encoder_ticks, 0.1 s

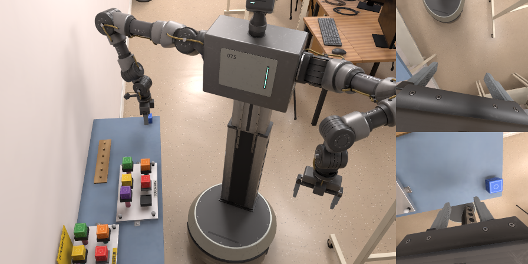R joints 35 95 -115 130 -13 -35 -23, 90 -489 118, 0 0 -100, -88 -47 0, 54. L joints 121 48 -125 117 -71 13 155, 464 351 371, 0 0 -100, 0 100 0, 110. Torso joints 930. Base. Camera 1271 253 1359, -67 -26 -70, -38 93 2
2452,3134,734,3525,1904,1653,1787,54,3428,2591,623,3379,1242,2200,3813,110,930,0,0,2048

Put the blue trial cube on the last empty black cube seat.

2430,3143,614,3470,2077,1710,1678,54,3427,2590,623,3379,1242,2199,3814,110,930,0,0,2048
